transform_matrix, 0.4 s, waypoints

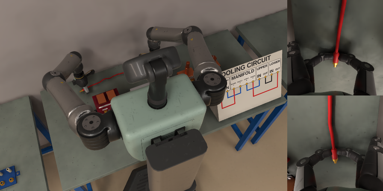R 643 -235 2, 3 -2 -100, 98 -21 3, 8, tips 0 -16 128, 23 95 136, 0 10 130, -23 94 136. L 643 239 1, 3 1 -100, -98 -22 -3, 8, tips 0 16 128, 23 -95 136, 0 -10 129, -23 -94 136. Base. Camera -386 194 1372, 52 -17 -84, -37 -93 -4
right matrix: 0.210 0.977 0.025 0.643 0.978 -0.210 -0.017 -0.235 -0.011 0.028 -1.000 0.002; gripper: 0.008; thumb: 0.000 -0.016 0.128; index: 0.023 0.095 0.136; middle: 0.000 0.010 0.130; ring: -0.023 0.094 0.136
left matrix: 0.217 -0.976 0.028 0.643 -0.976 -0.217 0.010 0.239 -0.004 -0.029 -1.000 0.001; gripper: 0.008; thumb: 0.000 0.016 0.128; index: 0.023 -0.095 0.136; middle: 0.000 -0.010 0.129; ring: -0.023 -0.094 0.136
base: 0.000 0.000 0.000

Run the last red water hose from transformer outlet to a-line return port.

right matrix: 0.191 0.982 0.003 0.639 0.982 -0.191 -0.008 -0.236 -0.007 0.004 -1.000 0.015; gripper: 0.000; thumb: 0.000 -0.003 0.121; index: 0.023 0.089 0.140; middle: 0.000 -0.009 0.118; ring: -0.023 0.089 0.140
left matrix: 0.194 -0.981 0.005 0.636 -0.981 -0.194 0.010 0.239 -0.009 -0.007 -1.000 0.015; gripper: 0.000; thumb: 0.000 0.003 0.121; index: 0.023 -0.089 0.141; middle: 0.000 0.009 0.117; ring: -0.023 -0.085 0.141
